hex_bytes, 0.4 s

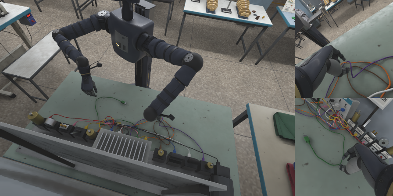R -315 797 578, 17 98 2, 7 0 -100, 10, tips 15 29 124, 16 64 125, 6 44 75, -10 40 66, -21 39 59. L 125 801 415, 17 99 -5, -27 0 -96, 14, tips 15 -26 124, 16 -68 125, 7 -43 74, -10 -40 66, -22 -39 60. Base. Camera 862, 4 82 57, 100 -5 0

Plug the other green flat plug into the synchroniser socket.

800800800800800800E6D8008008008008008008008008008008008008008008008647845FB800800800DA5800800800800800800800800800800800800800800800800800800
